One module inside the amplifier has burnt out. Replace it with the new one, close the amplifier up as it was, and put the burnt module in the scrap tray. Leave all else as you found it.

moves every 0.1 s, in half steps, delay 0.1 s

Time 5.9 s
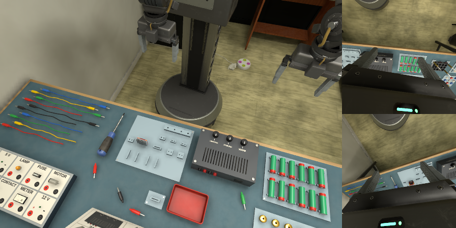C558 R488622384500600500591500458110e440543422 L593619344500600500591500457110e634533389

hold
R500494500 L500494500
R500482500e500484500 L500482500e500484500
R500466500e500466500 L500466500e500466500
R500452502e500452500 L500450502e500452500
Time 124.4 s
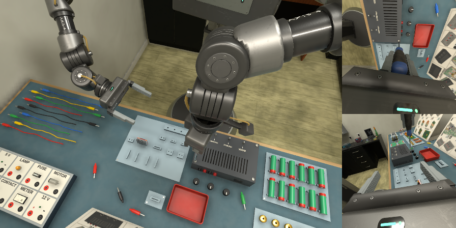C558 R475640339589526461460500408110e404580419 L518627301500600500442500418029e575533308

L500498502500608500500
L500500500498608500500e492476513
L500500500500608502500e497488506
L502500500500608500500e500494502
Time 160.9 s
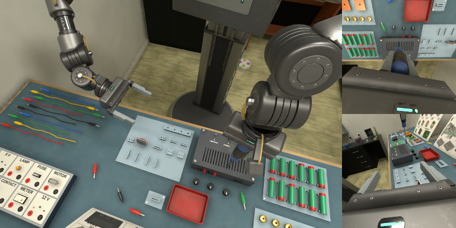C558 R475640340589526461460500408110e404580420 L542622293500600500415500552029e598527306

L527498493500538500500
L525498493500538500500
L525498493500538500500e522504501
L527500493500538500500e529512497
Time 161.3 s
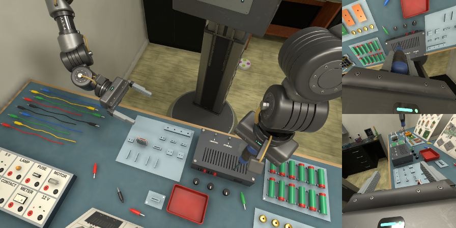C558 R475640340589526461460500408110e404580419 L548622291500600500434499575029e603528306

L529502493500538500500e529512497
L531502494498538500500
L529500493498538500500
L527498495500538500500
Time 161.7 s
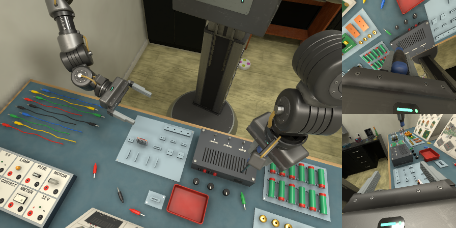C558 R475640339589526461460500408110e404580420 L554622290500600500456500590029e608529305

L527498495500538498500
L525500493500538500500
L525500491500538500500
L525500491500538500500e526514499
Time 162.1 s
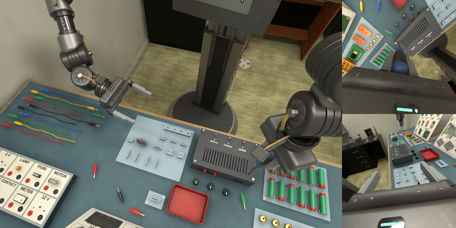C558 R475640340589526461460500408110e404580420 L559622288500600500481500598029e613529306

L525500493500538500500
L521508494500538500500
L513514495500538500500
L506518499500534500500
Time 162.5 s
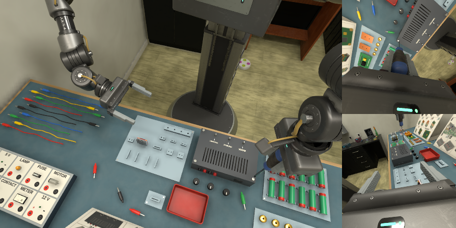C558 R475640340589526461460500408110e404580420 L563623287500600500504500600029e617531306

L502518500500528500500
L502514502500520500500
L500510500500516500500
L500506500
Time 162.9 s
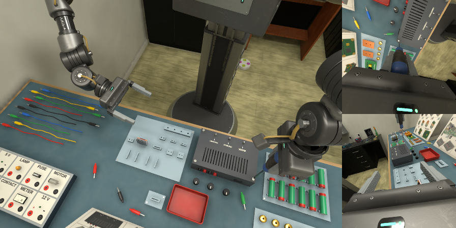C558 R475640340589526461460500408110e404580420 L564626287500600500525500597029e618532305

hold
hold
L500498500
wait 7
L500504500
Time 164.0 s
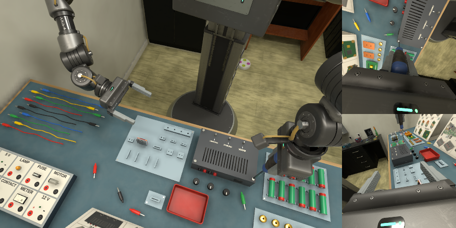C558 R475640340589526461460500408110e404580420 L564627287500600500527500596029e617533305

L500508500e500512496
L500510500e503518494
L500510500e503520494
Le502512496
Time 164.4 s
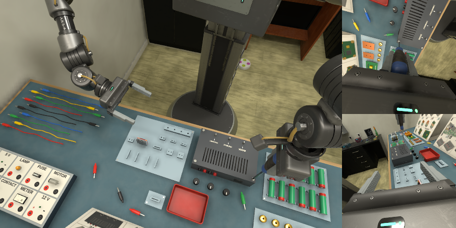C558 R475640340589526461460500408110e404580420 L564628287500600500527500596029e618535305

L500504502500498500500
L500504500500480500500
L500504500500456500500
L500504498500426500500
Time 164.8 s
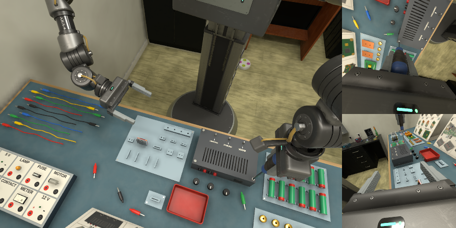C558 R475640340589526461460500408110e404580420 L564629287500600500520500598029e618536304

L500504498502406500500e502510498
L500504498500394502500e502504498
L500504500500390500500e502506498
L500504500500390500500e504510497
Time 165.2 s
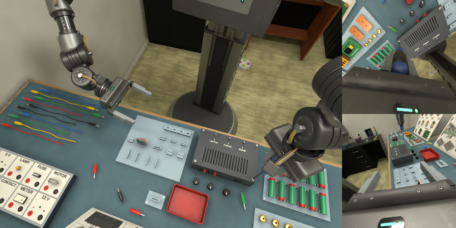C558 R475640340589526461460500408110e404580420 L564629286500600500466500594029e618537304

L500504500500390500500e504514498
L500504500500390502500e506514497
L500504500500390502500e506514497
L498504500500390502500e504508498
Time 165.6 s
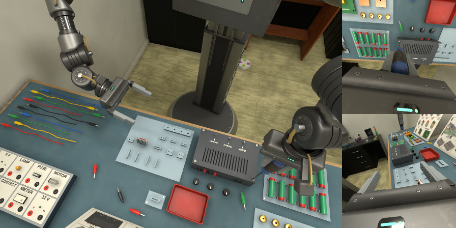C558 R475640340589526461460500408110e404580420 L564629286501600500408501538029e618539303

L498504500500388502500e502506500
L498504500500390500500e500504500
L498504500500390502500e500494502
L498504500500390502500e500496502
